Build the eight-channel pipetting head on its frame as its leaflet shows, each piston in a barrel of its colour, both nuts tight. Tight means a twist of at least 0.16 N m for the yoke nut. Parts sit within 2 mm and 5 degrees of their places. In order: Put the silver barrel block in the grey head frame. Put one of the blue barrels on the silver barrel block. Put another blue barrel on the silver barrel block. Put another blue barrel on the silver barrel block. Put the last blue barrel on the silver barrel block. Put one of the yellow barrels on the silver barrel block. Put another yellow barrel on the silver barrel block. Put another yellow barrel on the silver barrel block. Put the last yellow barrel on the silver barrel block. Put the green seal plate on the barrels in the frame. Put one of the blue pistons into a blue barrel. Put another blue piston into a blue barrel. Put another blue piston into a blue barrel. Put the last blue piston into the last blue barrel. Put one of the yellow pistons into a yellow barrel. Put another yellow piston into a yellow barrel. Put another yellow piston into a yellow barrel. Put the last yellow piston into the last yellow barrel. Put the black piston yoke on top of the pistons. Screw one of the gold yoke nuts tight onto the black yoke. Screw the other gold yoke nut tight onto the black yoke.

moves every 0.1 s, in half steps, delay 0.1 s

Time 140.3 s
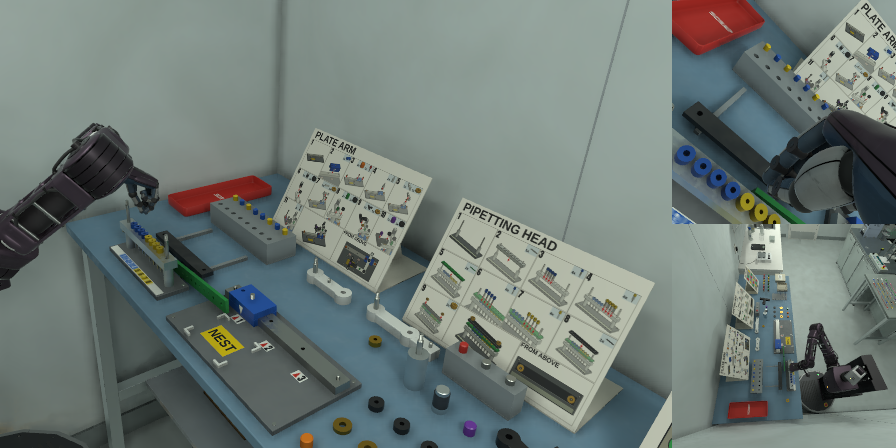C526 R394652567499600496576503565000t513539604i520543605m505543605r492534551l483533546e402595491

R511498493t501508497i499497499m500497498l500500499
R535498481t501496500i500505500m501506500r500500501l500500501
R564496463502498500500t500484501i502515501m501511500r500500504l500501503
R588496450t500480501i501514501m500514501l500500504
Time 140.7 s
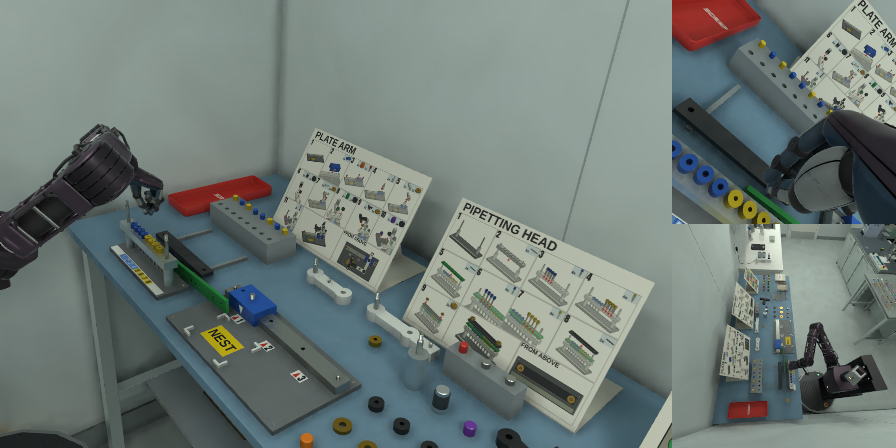C526 R399652564499600496576503565000t513537604i520545605m505546605r492533550l482533546e404597488

R599498441502498498500i500513500m500513501r500499503e518568414
R601504442502500498500r500500502e511570419
R586530450502500498500l500500501e511572435
R568568463502500498500e517582452
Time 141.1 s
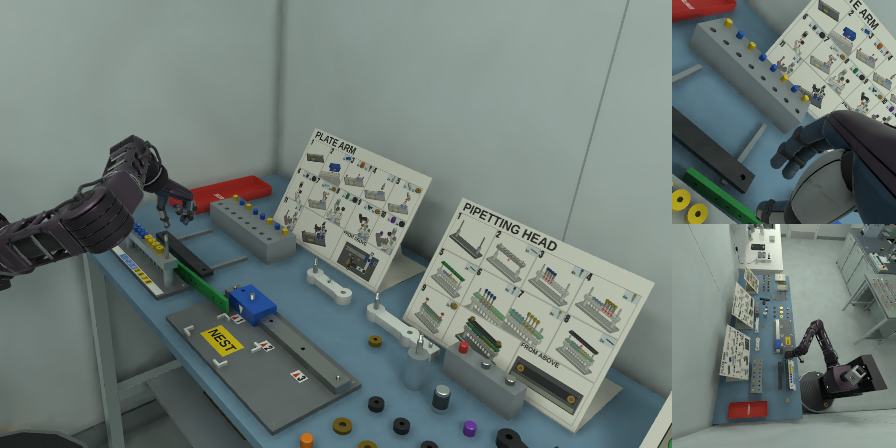C526 R419652552499600499575502566028t512519605i520560605m505560606r492533554l482533549e407610471

R550598473r500501501e519586466
R540608477500500498500e514582472
R529596484e509568479
R516576490e506552487
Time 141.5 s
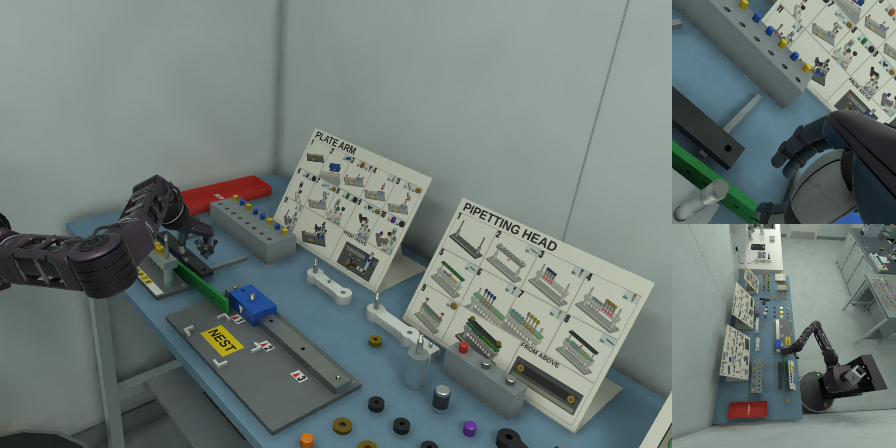C526 R429671547500600499575501566030t513518605i520561605m505561606r492534555l482533550e411626464

R505560497e505538495
R500548500e503530492
R498534502
hold
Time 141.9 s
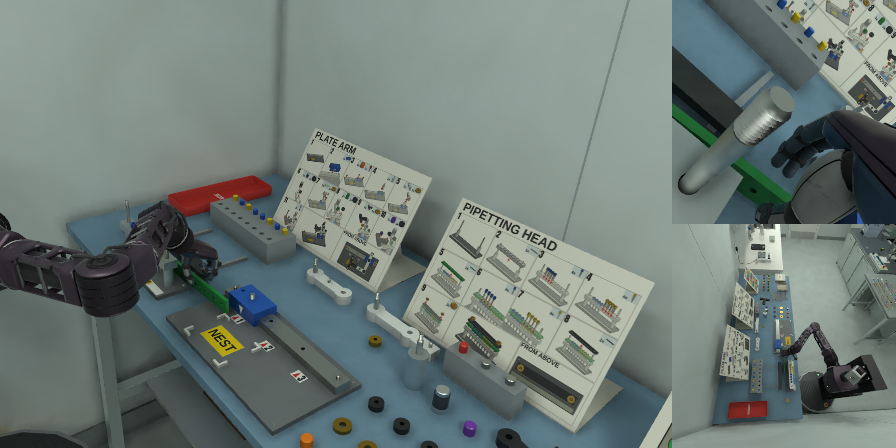C526 R431683546500600499575500566030t513518605i520561605m505561606r492534556l482533550e412635462

R498504502
hold
hold
Rt500506500i500495500m500494500
hold
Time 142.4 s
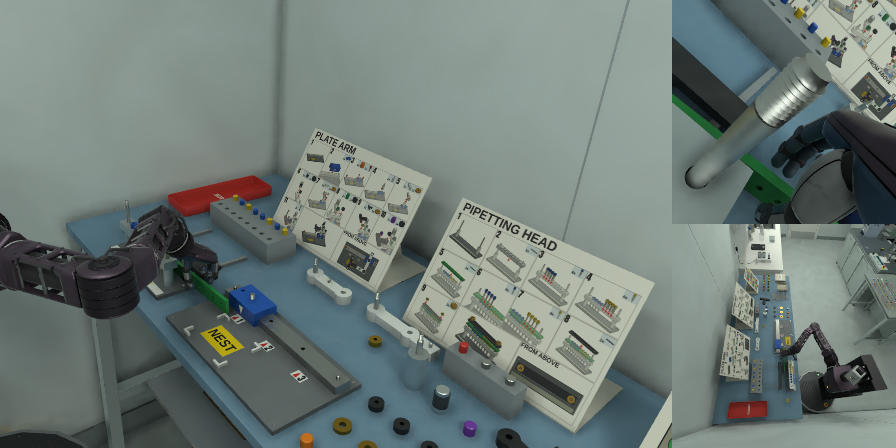C526 R431685546500600499575500566030t513518605i520561605m505561606r492534556l482533550e412636462

Ri500495500m500494500
Rt500505500i500495500m500494500
Rt500504500i500495500m500494500
Rt500505500i500495500m500494500
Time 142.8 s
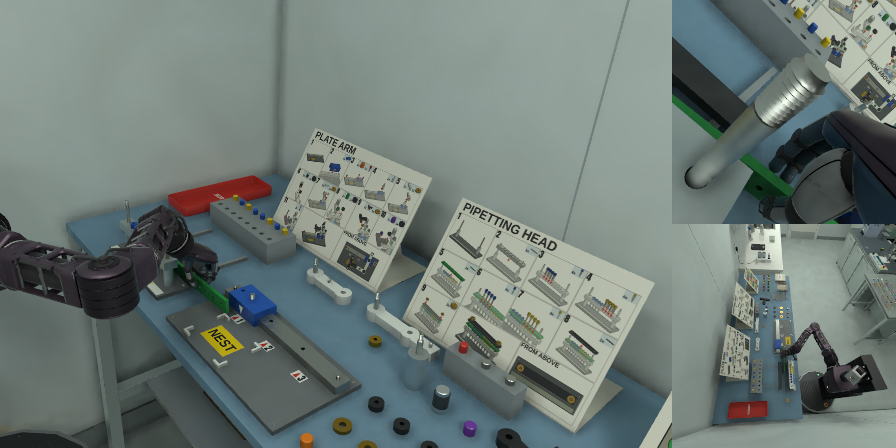C526 R431685546500600499575500566016t513525605i520554605m505553606r492534556l482533550e412636462

Rt500505500i500495500m500494499
Rt500505500i500495500m500494500
Rt500505500i500495500m500494500
Rt500500499i500494500m500500499
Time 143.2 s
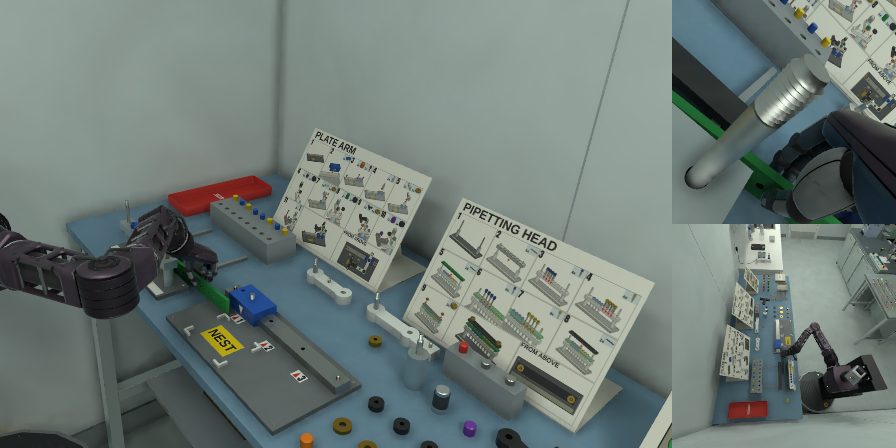C526 R431684546500600500575500566006t513529605i520548606m505547606r492534556l482533550e412636462

Ri500494500
Rt500508498i499498499m500496498
R498496500500498500500t501514497i499498498m499493498r500500498l500500499
R498484500t501516496i498497497m499492498l501500498
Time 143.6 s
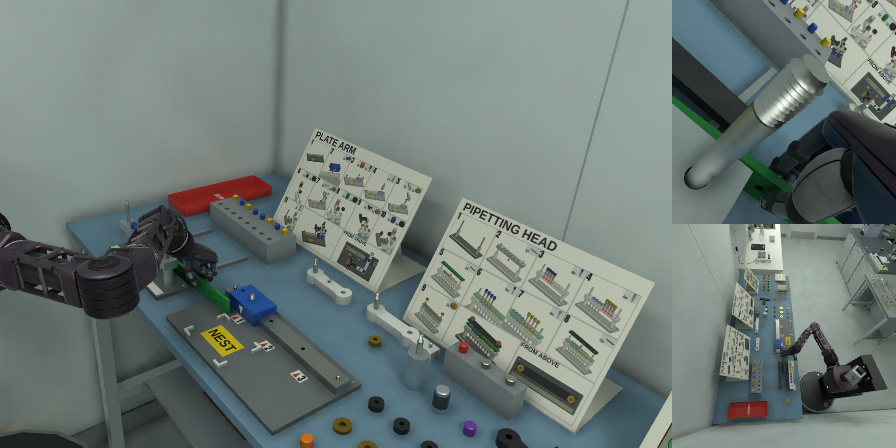C526 R431684546500600499575500566005t513528605i520545606m506546605r492534556l482533550e412636462

R500472502i499496497r500500497
R498460502500502500500i499495497l501501498
R498454502t501512496i499494498m500492496r500500498l501500498
R498466502r500500498
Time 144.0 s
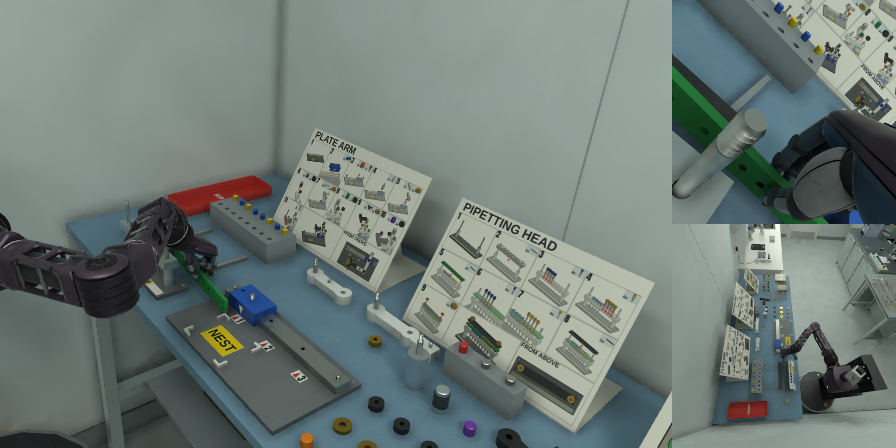C526 R431679546500600500575500567003t513530605i520547605m505546606r492534553l483533547e412635462

R498486500r500500498l500500498
hold
Rr500500498l500500498
hold
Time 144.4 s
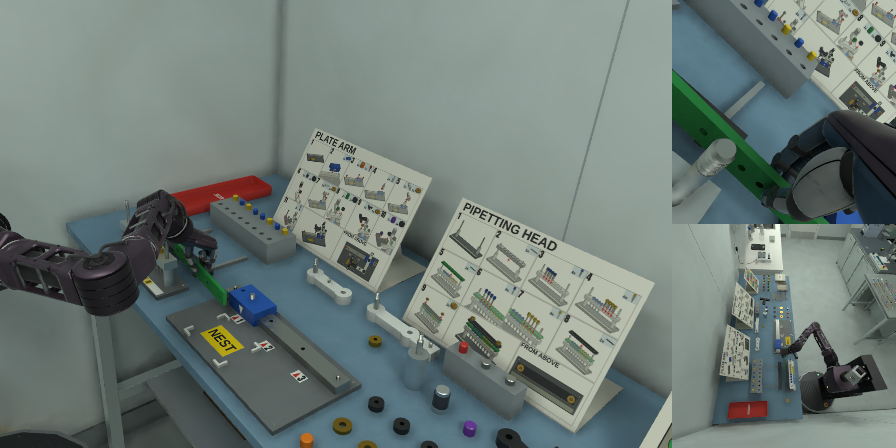C526 R431676546500600500575500566003t513530605i520546605m506545606r492534551l482533545e412634462

R498486502
R497464504m499492496r500501498l500501499
R497456522495498503500
R493468551490498511500
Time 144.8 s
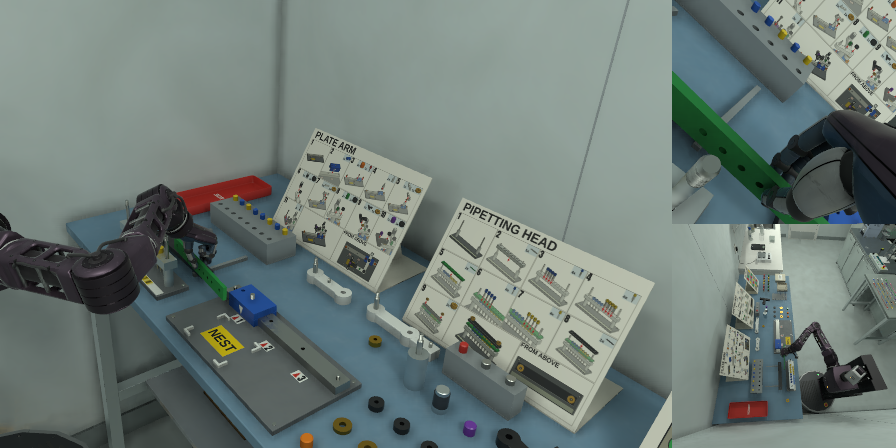C526 R430671546500600499575501566003t513530605i520546605m506545606r492534549l482534544e411633462

R491486581484498516500
R488500597481496520500i499495498r499501499l500501499e522442618
R487510603479496519500e514452627
R488512599479496519500e506466628
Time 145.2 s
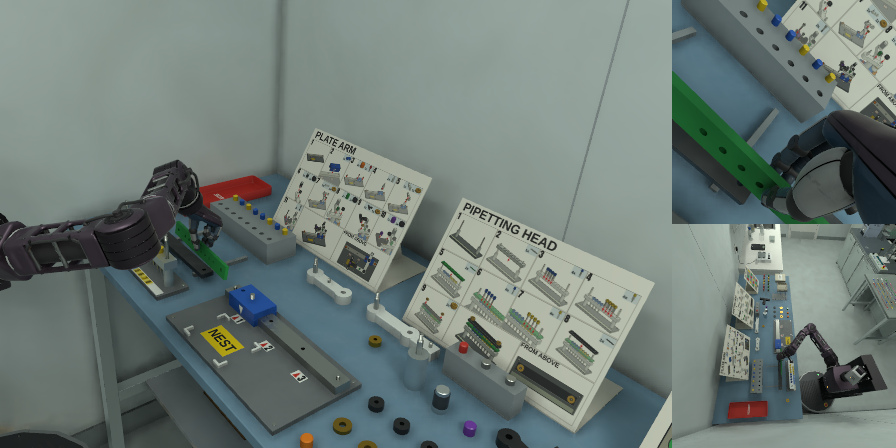C526 R429669562488599488572517567003t513530605i520546605m506545606r492535548l482535543e416622480

R486514599479498519500e500480631
R486512599481498520500e487482632
R487516593481498520500e478490628
R491520579481498520500e473502617
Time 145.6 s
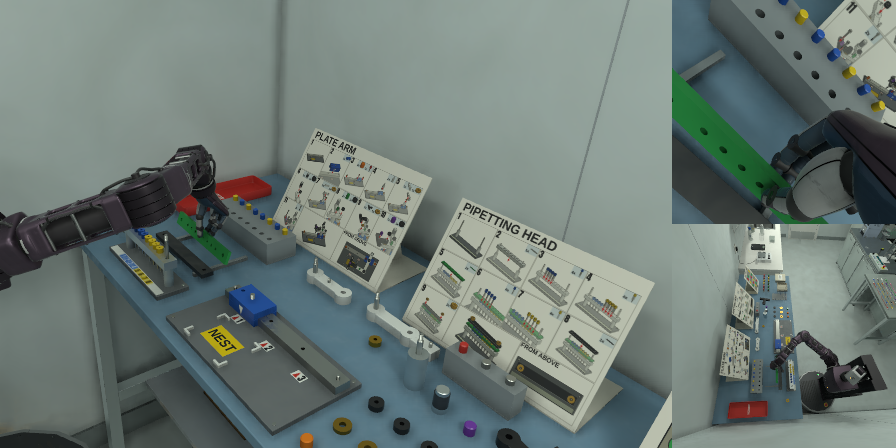C526 R426672581475593473567537564003t513530605i520546605m506545606r491536547l482535543e416617507

R494528560483498520500e477518594
R497532536485500518500e484526572
R499536520486500516500m499491495r500501500e486530557
R500536514486500516500e485532552
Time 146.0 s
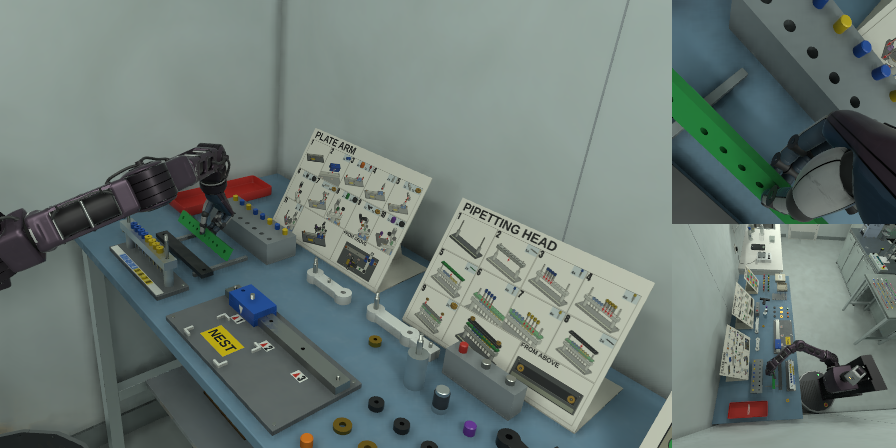C526 R425678592462584462560554559003t513530605i520546605m506545606r491536547l482535543e411619528

R501534510488500512500e488532543
R499526506e495522522
R498518500e501512506
hold
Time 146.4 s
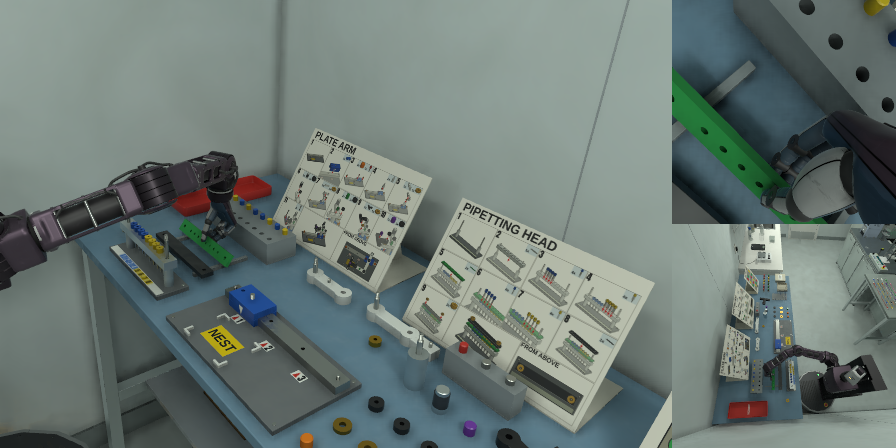C526 R425684593456579456556562556003t513529605i520546605m507545605r491536547l482535543e409625536

hold
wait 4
Ri499496499m498491495
hold
hold
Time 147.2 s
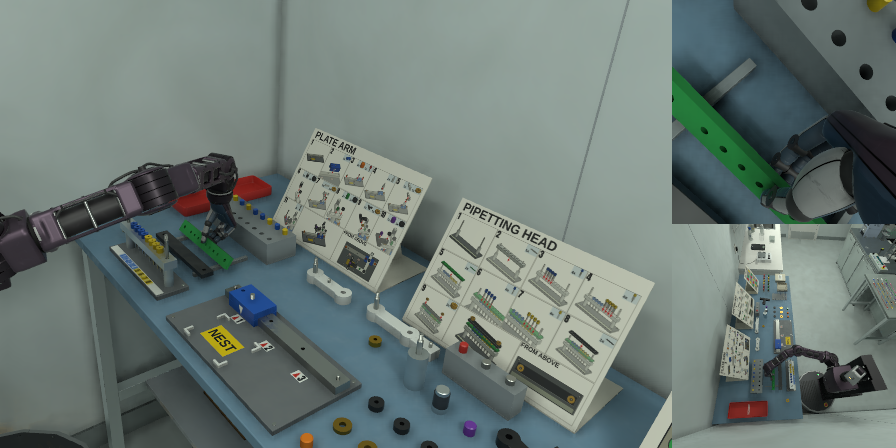C526 R425685593456579457556562556003t513529605i520546605m507545605r491536547l482535543e409626536

Rt500506498i499498499m499495498
Rt501500500i500500499m501500500
Rt500498500i500502500m500502500
Rt500496500i500504500m500504500
R500496502t499491499i500510500m500512500r500500501l500499501
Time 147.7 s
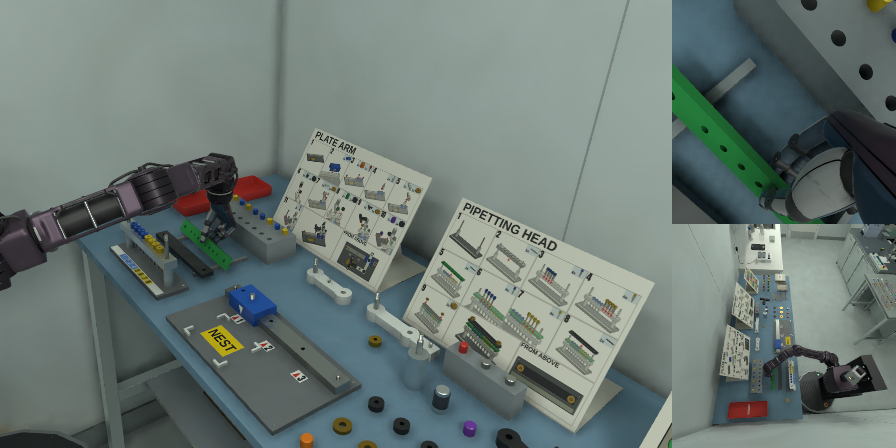C526 R425685593456579457556562556007t514527605i520548605m507546606r491536547l482535543e409626536

R503494505t499480499i500520500m499521499r500498505l501498502
R505494507t499484499i500519500m499517499r500499503l500498504
R505496507t500490500m499513500r500498505
Rt500497500m499505500r500499504
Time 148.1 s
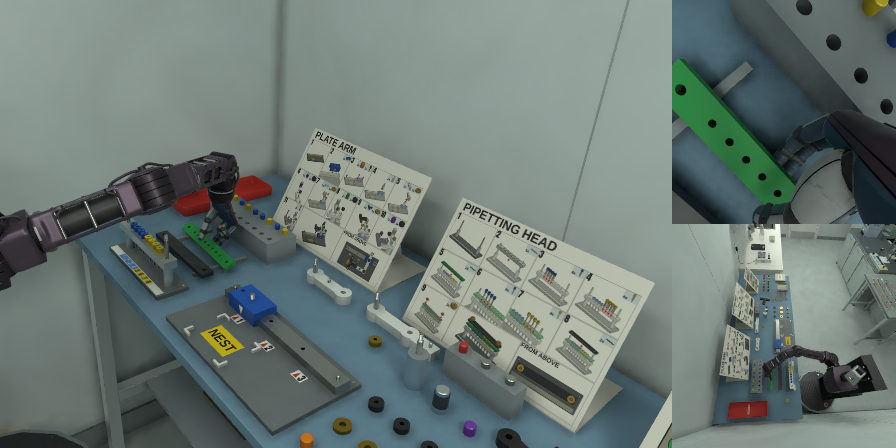C526 R426684594456579457556561556039t513513605i520565606m506564605r492535551l482533545e409626537

Ri499500500r500499504l500501503
Rr500500502l500500503
Ri500499500r500500501l500500502
Rr500500501
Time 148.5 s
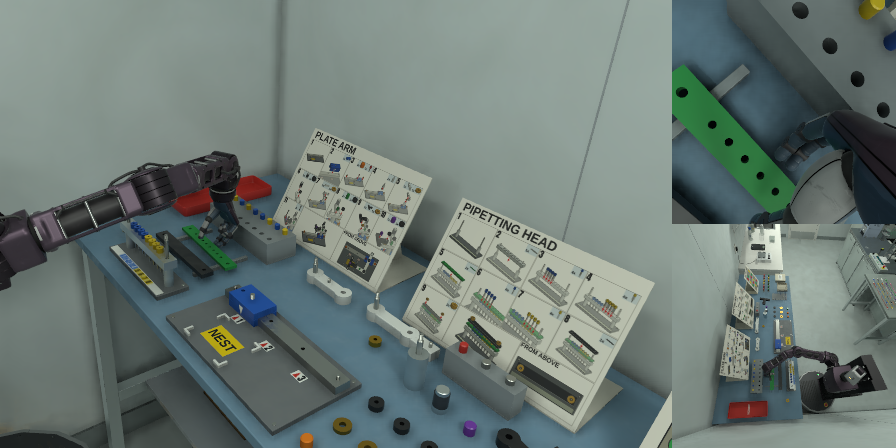C526 R427684594456579457556562556047t513510605i520569605m505569605r492534555l482533548e408627538

R498498500505500497500l501500501
R496498497510502487500
R495500495517504478500e512462457
R491502495524506471500
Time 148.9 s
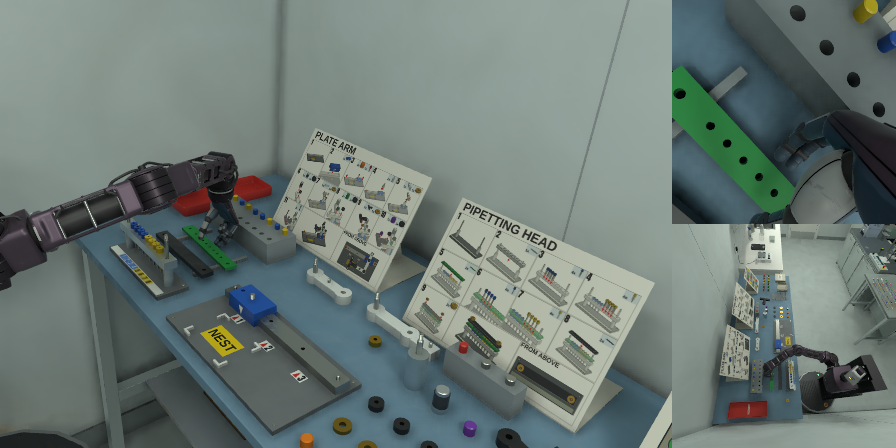C526 R427684594461583460560556558046t513510605i520568605m505569605r492534556l482533550e409625535

R491502495527506469500e516470442
R491504495527506469500e520492442
R492506497526508471500e519502450
R490508497528508472500e516504456
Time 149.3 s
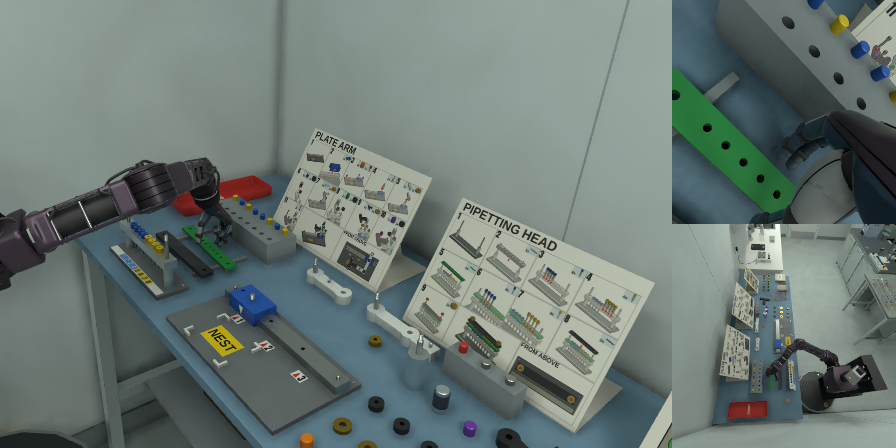C526 R426686594478595478571531563046t513510605i520568605m505569605r492534556l482533550e412619524

R490506497526506473500e513504463
R492508497523504477500e510506473
R494506497519504482500
R494506497512504486500
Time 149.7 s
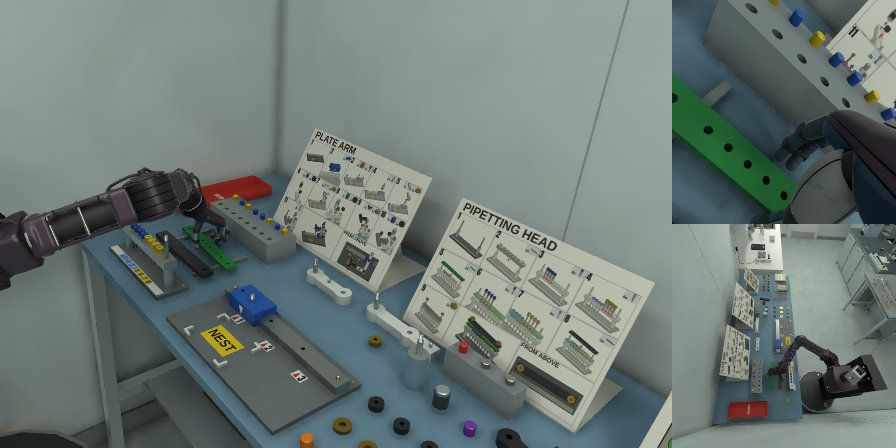C526 R425688594495600495577507563046t513510605i520568605m505569605r492534556l482533550e415620517

R496502499507502491500
hold
R498500500
hold
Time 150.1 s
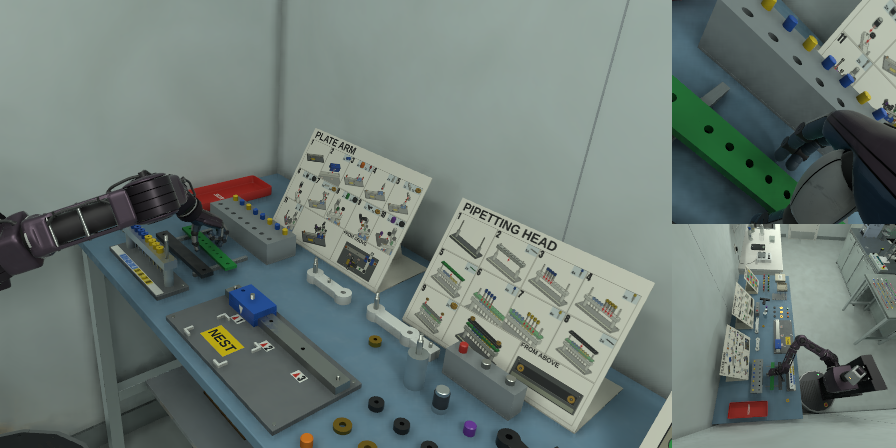C526 R425688594500600500578500562046t513510605i520568605m505569605r492534556l482533550e415620516

hold
Rt500505500i500495500m500495500
hold
Ri500495500m500495500
Rt500504500i500494500m500495500
Rt500505500i500494500m500495500
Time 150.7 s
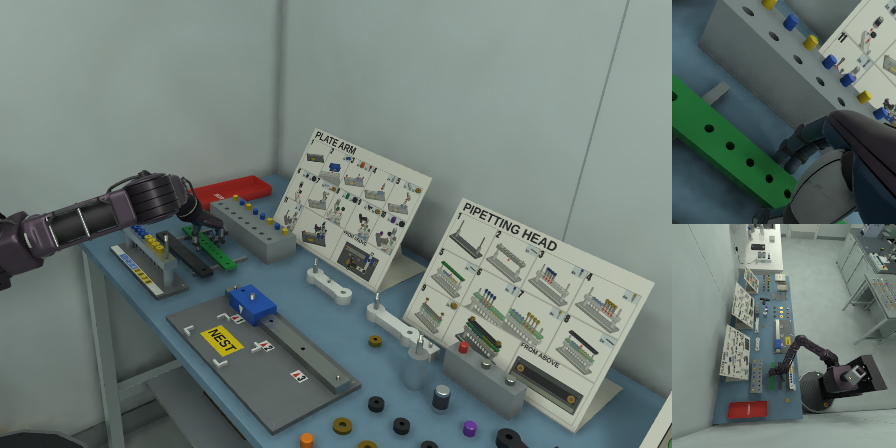C526 R425688594500600500578500562038t513514605i520564606m505564605r492534556l482533550e415620516

Ri500494500m500495500
Rt500505500i500494500m500495500
Rt500500499i500499500m500495500
Rt500504499i499497499m500499499
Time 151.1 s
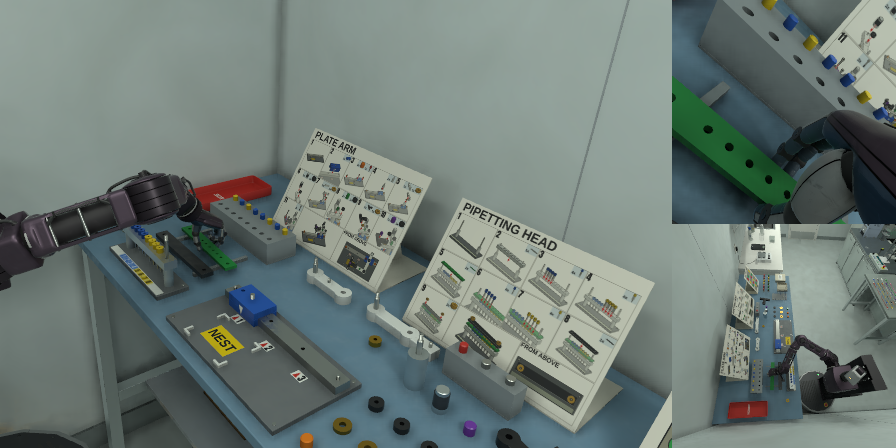C526 R425688594500600500578500562029t513517605i520558606m505559606r492534556l482533550e415620516

Rt500509498i499496499m500498499r500500498l500500499
Rt501514497i499494498m500497498l500500498
Rr500500497
R498496500t501512498m500496499l501500498
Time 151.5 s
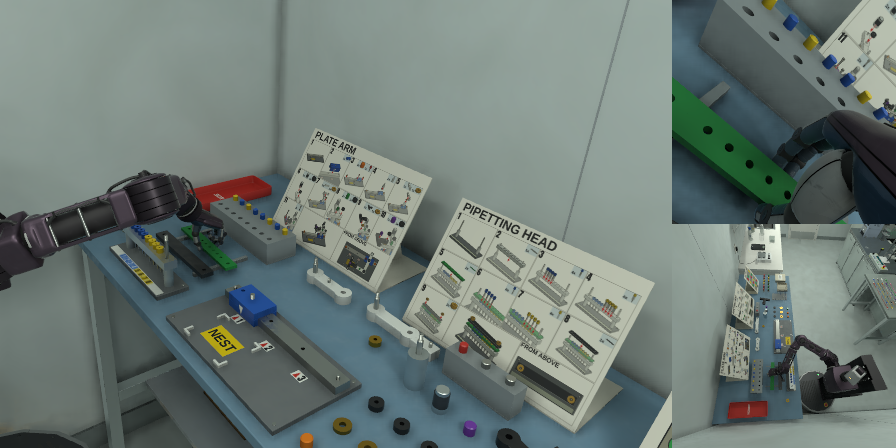C526 R425688594500600500578500562028t513518604i520558605m505558605r492534554l482533549e415620516

R498486500r500500498l501500498
R498472500r500500498
R496460499
R496456499m499495498r500500498l500500498
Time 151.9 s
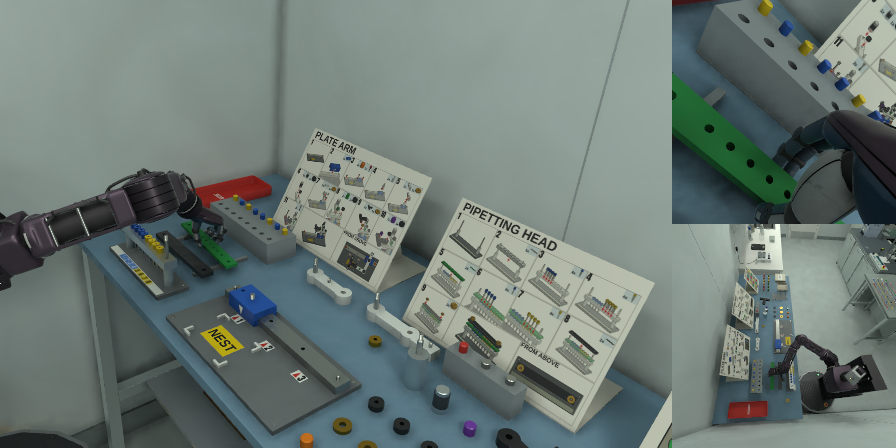C526 R425685594500600500578500562028t513518604i520558605m506559605r492534552l483533547e415619515

R498470500
R498486500
Rr500500498l500501498
hold
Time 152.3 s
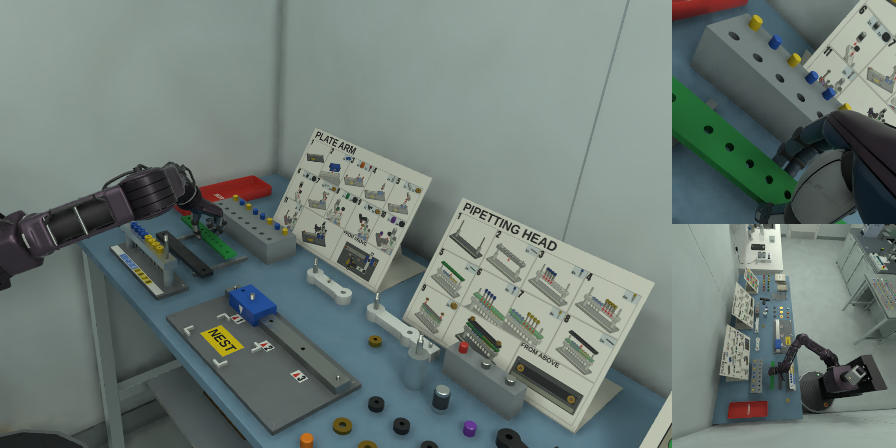C526 R425680594500600500578500562028t513518604i520558605m505558605r492533550l482533545e415617514

hold
R482478487
R464458471r500501499l500501499e492468471
R444434454500498500500
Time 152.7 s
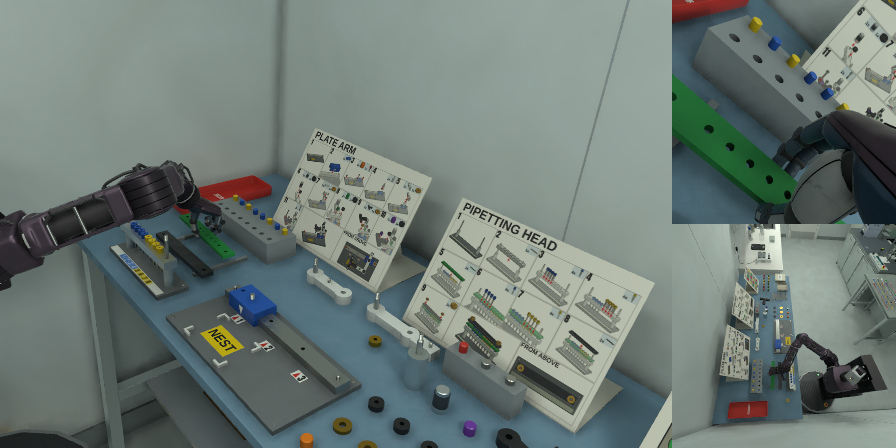C526 R423678592500600500578500562028t513518604i520558605m505558605r492533549l482534543e414616513

R435424444
R430416440498496500500
R428418439r499501499
R426418439498496500500e465444445
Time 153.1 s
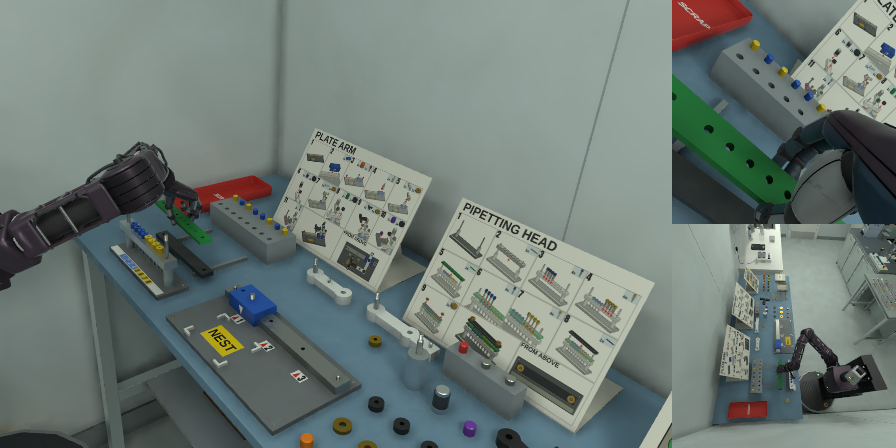C526 R411663581500600500577500564028t513518604i520558605m505558605r492534548l482535543e412608503

R427424441e455438445
R435456446e466456455
R448494456498498502500e484484471
R471508474
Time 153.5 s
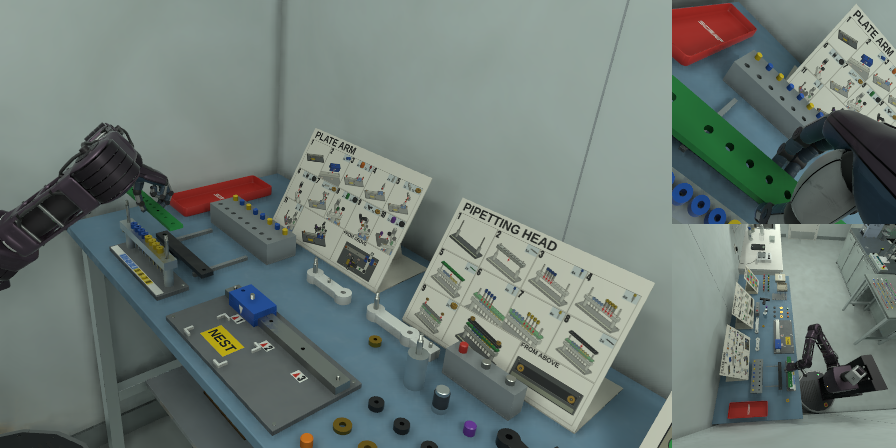C526 R397652570501600500576499565028t513518604i520558605m505558605r491535547l482535543e405597492

hold
hold
hold
R496500501
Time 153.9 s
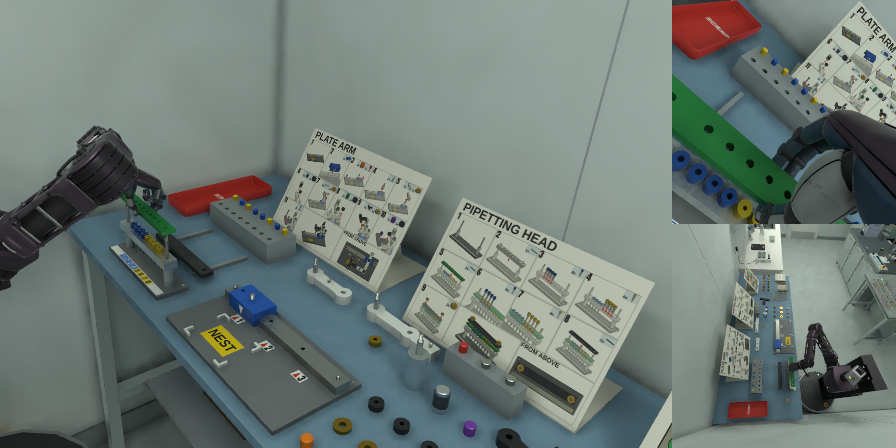C526 R395653568500600499576500565028t513518604i520558605m505558605r491535547l482535543e404597490

hold
R495506503
R495512505500500498500
R495514505
R498512502
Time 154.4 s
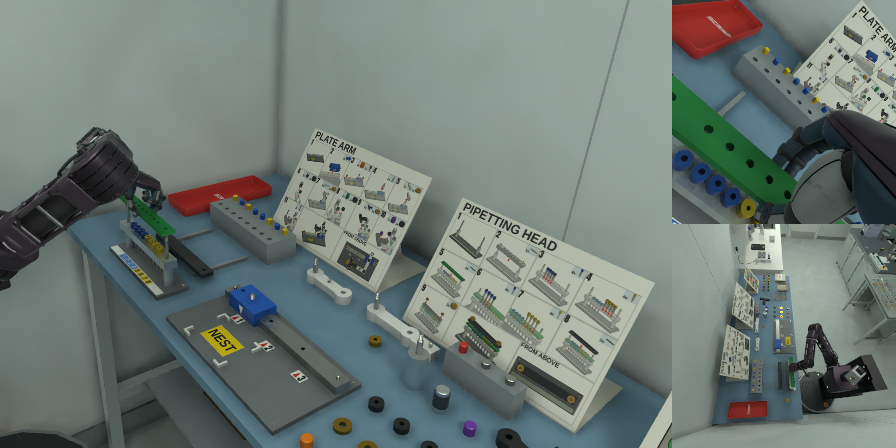C526 R395654568500600499576500565028t513518604i520558605m505558605r491535547l482535543e404597491

R498510500
R498510500
R498508502
hold
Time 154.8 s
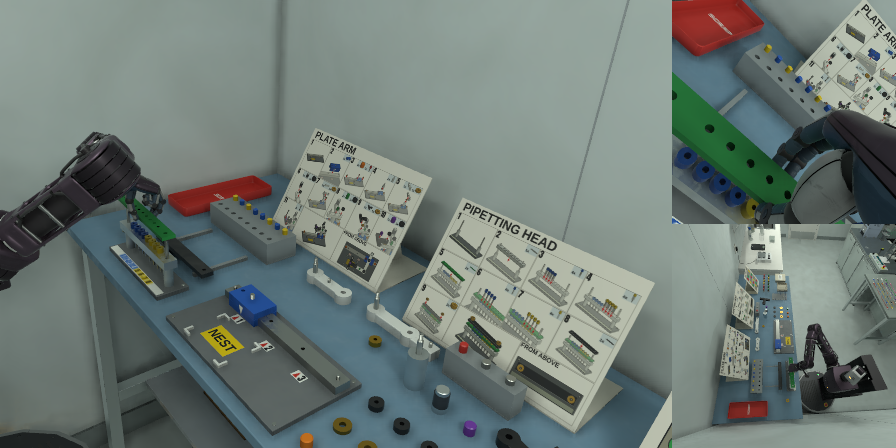C526 R395656568501600499576500565028t513518604i520558605m505558605r491535547l482535543e405598492

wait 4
R498500502
hold
hold
hold
R498504502498500500500
R498510502496500497500
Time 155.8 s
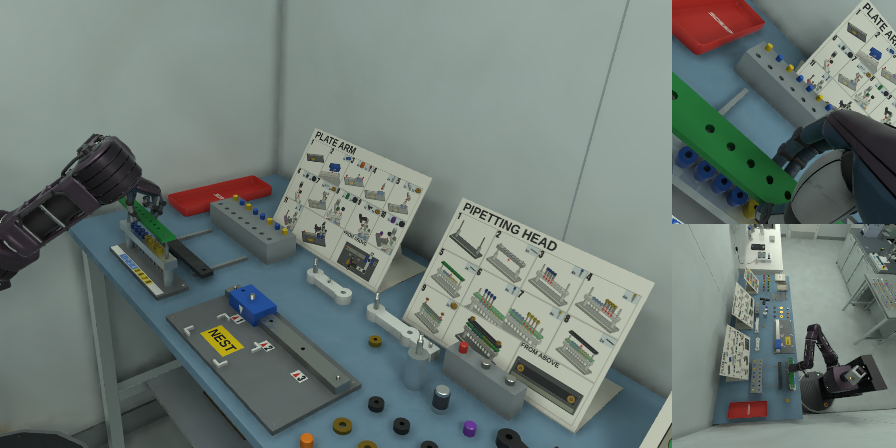C526 R395657568501600499576500565028t513518604i520558605m505558605r491535547l482535543e405598493

R502510502
R502508502
R496504501
R490502501
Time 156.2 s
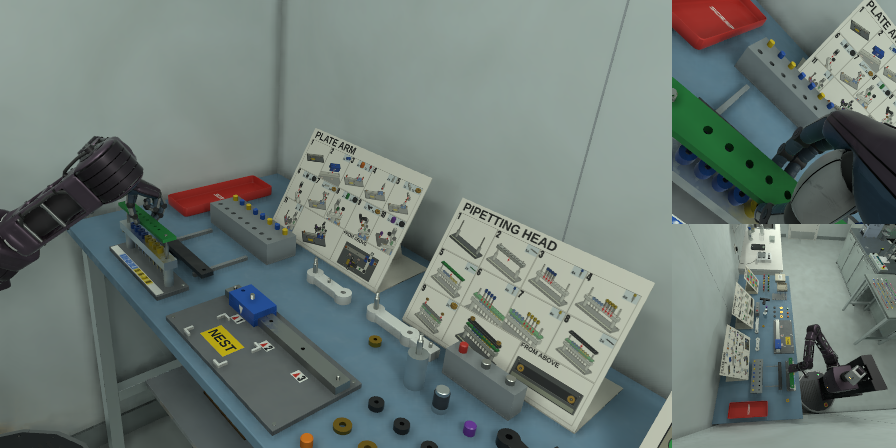C526 R395659568502600498576500565028t513517605i520558605m505558605r491535547l482535543e405598494

R494502499
R498500498
R500500502
R499502508
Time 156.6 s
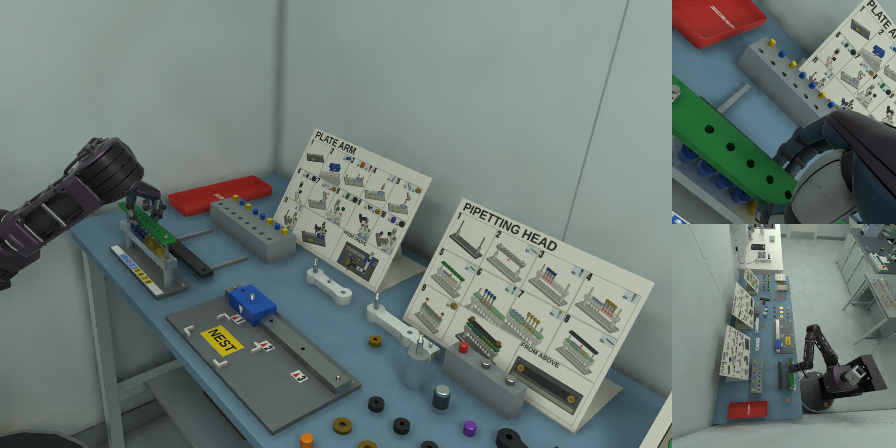C526 R395659568502600498576500565028t513518605i520558605m505558605r491535547l482535543e405598494

R499502506
R498502502
R496502499
hold
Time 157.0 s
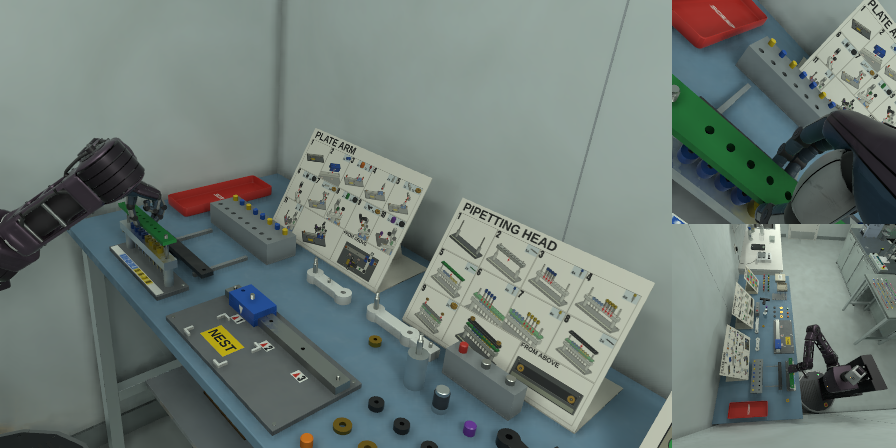C526 R395660568502600498576500565028t512518605i520558605m505558605r491535547l482535543e406598495

hold
hold
R498520502500500502500
R498540502
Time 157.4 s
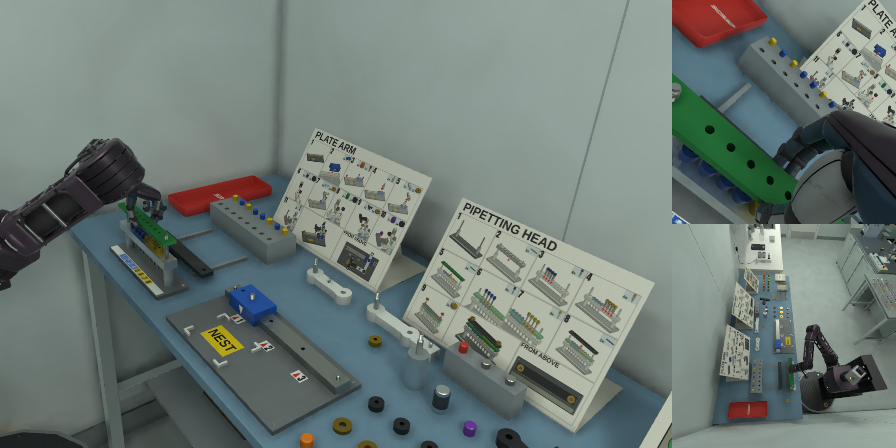C526 R395660568502600498576500565028t512518605i520558605m505558605r491535547l482535543e406599495

R498542502500500502500
R498528502e505506509
hold
hold
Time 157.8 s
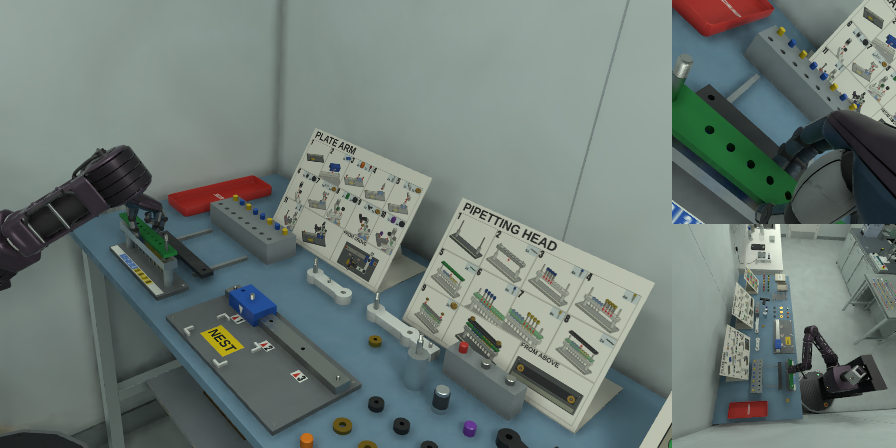C526 R395668568500600498576501565028t512518605i520558605m505558605r491535547l482535543e408601497

hold
R498502502t501509498i500495499m500497499r500501500
R498498502t500503500i500498500m500499500
R498480502t500499500i500501500m500501500r500499500
R498456502t500497500i500503500m500503500r500499500
R496434499t500495500i500505500m500505500
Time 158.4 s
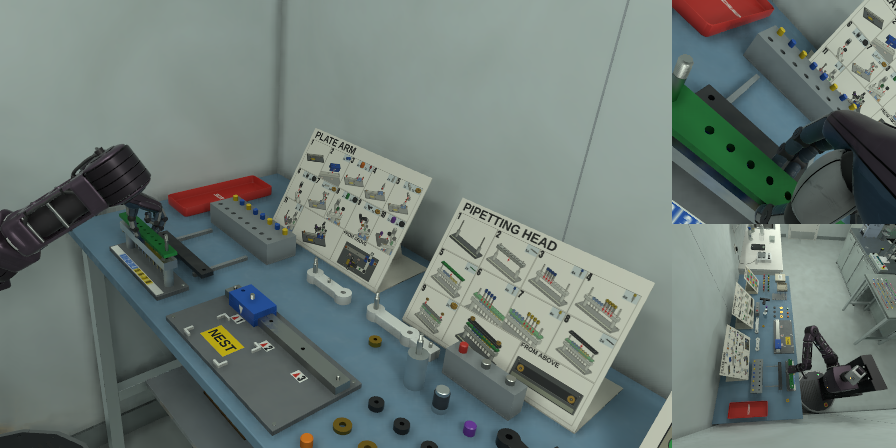C526 R395666568500600498576501565029t512516605i520558605m505559605r491536547l482535543e407601497

R496428499t501493500i500508500m500508500r500500503l500499503
R498432500t501496500r500499503
R500446500r500499506l501498505e484482486
R498466502i500502500l500499502
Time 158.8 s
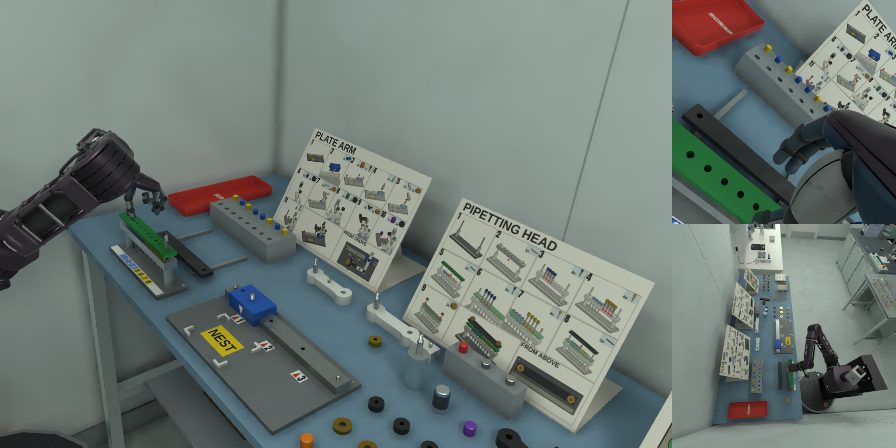C526 R395653568501600498576501565043t512511605i520566605m505566605r491534549l482534545e404597492

hold
Rr500500502l500500501
Rm501500500r500500502
hold
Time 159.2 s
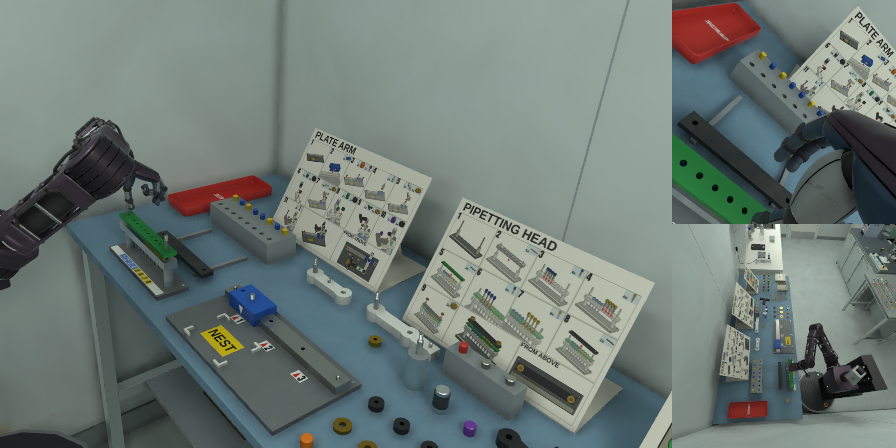C526 R395649568500600498576501565044t513511605i520567605m505567605r491533554l482533548e403595491

Rl500500501
Rl500500501 B500500501
Rl500500501 B500499511
Rl501500501 B499498529
B498496545
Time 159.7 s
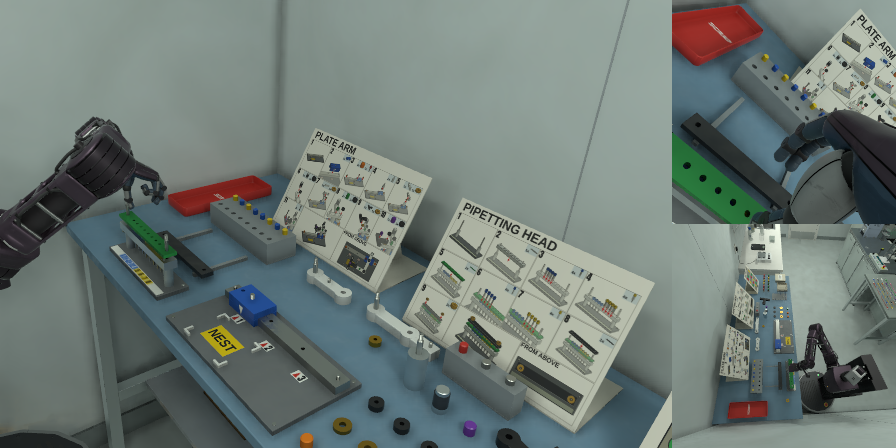C526 R394649570501600498574501567044t513511605i520567605m506567605r491533555l482533549e403595493

B498495553
Rl500500501 B498496551
B498497539
B499498520
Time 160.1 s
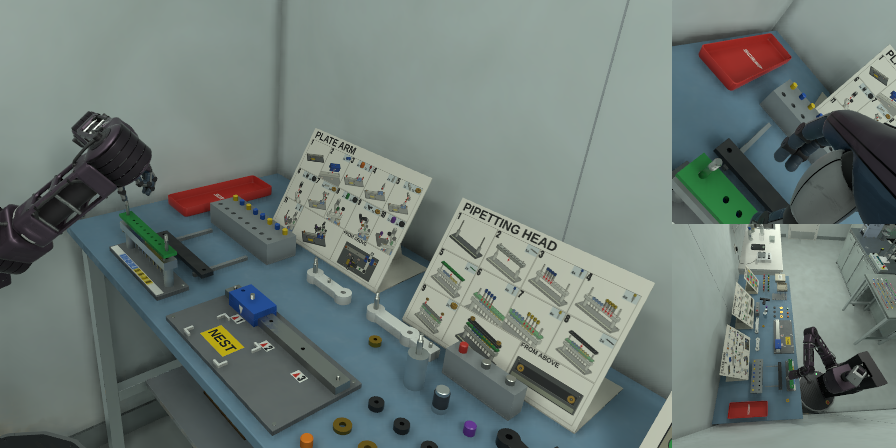C526 R385649581501600498564501577044t513511605i520567605m506567605r491533555l482533550e406595505

hold
hold
hold
hold
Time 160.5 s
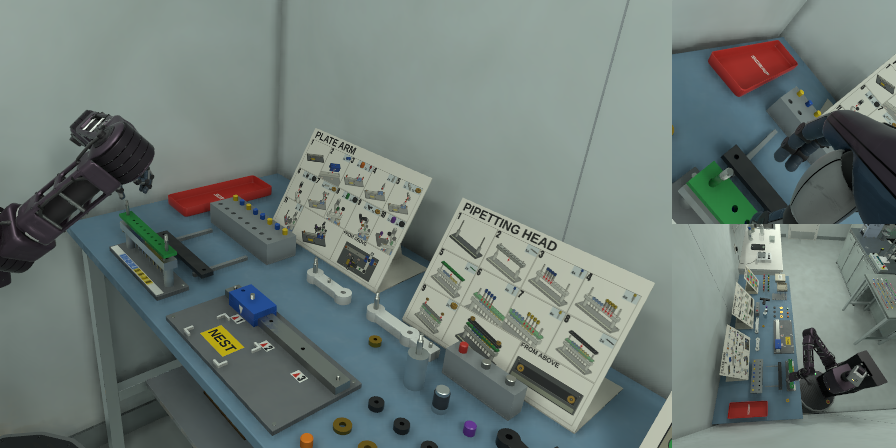C526 R384649582501600498562501578044t513511605i520567605m506567605r491533555l482533550e406595508

R525504508
R555510514
R588516522500502500500
R603520527502502500500
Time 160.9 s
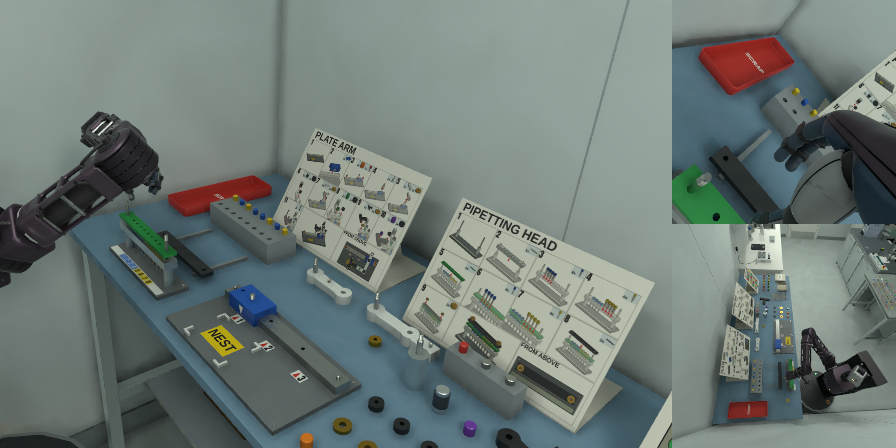C526 R391650584501600498562501578044t513511605i520567605m506567605r491533555l482533550e409598507

R613522530e528542490
R615522530502502498500
R615520530
R615520530
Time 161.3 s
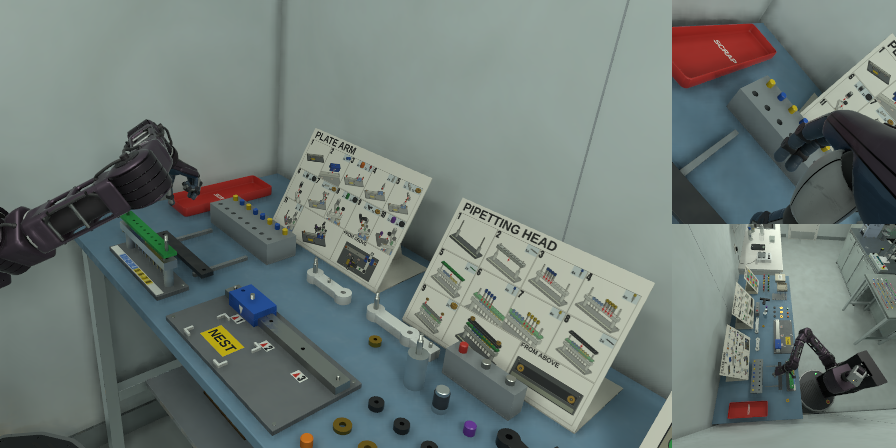C526 R414655590500600498563501577044t513511605i520567605m506567605r491533555l482533550e414606506

R615520530502502498500e522544517
R613520530
R615520530502502500500
R615520530502502498500
